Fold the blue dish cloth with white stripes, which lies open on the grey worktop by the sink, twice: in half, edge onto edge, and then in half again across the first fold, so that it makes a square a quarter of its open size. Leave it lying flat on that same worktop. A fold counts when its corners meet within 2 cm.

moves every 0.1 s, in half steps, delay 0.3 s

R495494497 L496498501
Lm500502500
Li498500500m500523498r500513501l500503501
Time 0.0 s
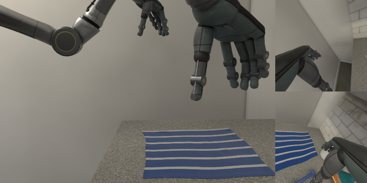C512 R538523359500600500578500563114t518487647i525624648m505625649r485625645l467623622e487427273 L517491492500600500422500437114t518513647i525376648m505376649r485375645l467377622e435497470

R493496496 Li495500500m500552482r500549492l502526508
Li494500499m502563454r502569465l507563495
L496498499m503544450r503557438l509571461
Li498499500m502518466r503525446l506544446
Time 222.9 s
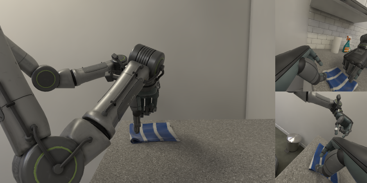C512 R496568430493600503499497600016t518532648i518579649m507551589r488548578l475547571e456553347 L509549474508565424404526513015t518468648i518421649m508448588r488452579l475454571e404531487

R496510501
hold
hold
hold
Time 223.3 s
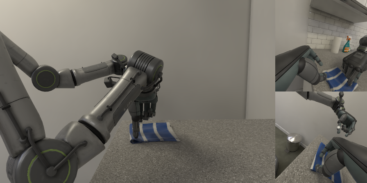C512 R496571431493600503499497600016t518532648i518579649m507551589r488548578l475547571e453554348 L509549474508565424404526513015t518468648i518421649m508448588r488452579l475454571e404531487

R494500500
R492500500
R489500499
R489498499
R487498499
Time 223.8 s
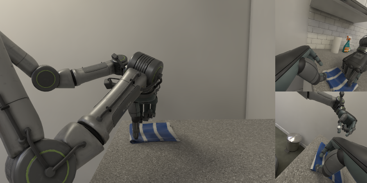C512 R495571431493600503499497600016t518532648i518579649m507551589r488548578l475547571e452554348 L509549474508565424404526513015t518468648i518421649m508448588r488452579l475454571e404531487

hold
R492498500
R494498502
hold
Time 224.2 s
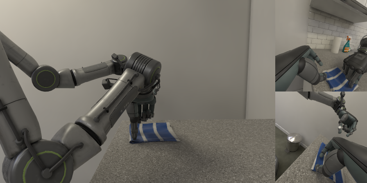C512 R494571431493600503499497600016t518532648i518579649m507551589r488548578l475547571e451555348 L509549474508565424404526513015t518468648i518421649m508448588r488452579l475454571e404531487

R496498501
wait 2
R498500501
R496502501
R494502500
R492500500
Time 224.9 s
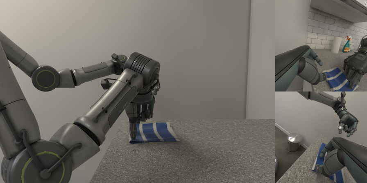C512 R494571431493600503499497600016t518532648i518579649m507551589r488548578l475547571e451555348 L509549474508565424404526513015t518468648i518421649m508448588r488452579l475454571e404531487

R489498499
R488498501
hold
hold
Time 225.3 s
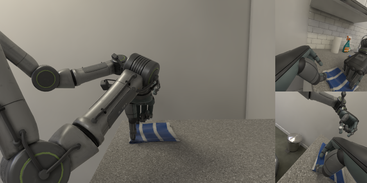C512 R493572431493600503499497600016t518532648i518579649m507551589r488548578l475547571e450555348 L509549474508565424404526513015t518468648i518421649m508448588r488452579l475454571e404531487

hold
R498498499
hold
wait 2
R498492501
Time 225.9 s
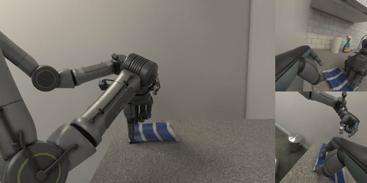C512 R492572431493600503499497600016t518532648i518579649m507551589r488548578l475547571e449555348 L509549474508565424404526513015t518468648i518421649m508448588r488452579l475454571e404531487

R500486500
R505482503
R512484505
R518490506
R522496507
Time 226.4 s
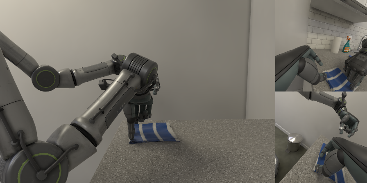C512 R492571431493600503499497600016t518532648i518579649m507551589r488548578l475547571e450555348 L509549474508565424404526513015t518468648i518421649m508448588r488452579l475454571e404531487

R518504504
R511508503
hold
hold
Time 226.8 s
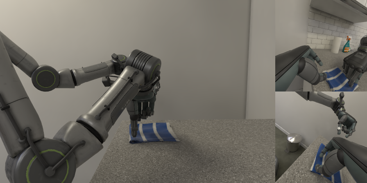C512 R496570432493600503499497600016t518532648i518579649m507551589r488548578l475547571e454554349 L509549474508565424404526513015t518468648i518421649m508448588r488452579l475454571e404531487

hold
hold
R496502499
R496504499
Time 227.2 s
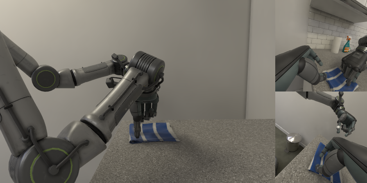C512 R497571432493600503499497600016t518532648i518579649m507551589r488548578l475547571e454554349 L509549474508565424404526513015t518468648i518421649m508448588r488452579l475454571e404531487

R496504499
R494504502
R492502502
R492500500
R490498501
